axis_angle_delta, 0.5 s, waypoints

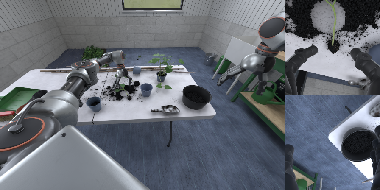R 668 -113 350, 0 0 -100, 0 100 0, 126, tips 0 -75 145, 23 74 147, 0 74 147, -23 74 147. L 627 546 94, -13 -22 -97, 85 -52 0, 54, tips 0 39 145, 23 -98 133, 0 -32 147, -23 -98 133. Camera 120 45 649, 61 39 -69, 54 -84 0

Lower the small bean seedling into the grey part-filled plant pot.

right position: 0.0 0.0 0.0
left position: 0.3 0.2 -0.9; rotation: 0.14 0.16 0.98 1.0; gripper: 3.7; thumb: 0.0 -1.1 -0.1; index: 0.0 -0.3 -0.2; middle: 0.0 0.9 -0.1; ring: 0.0 -0.3 -0.2
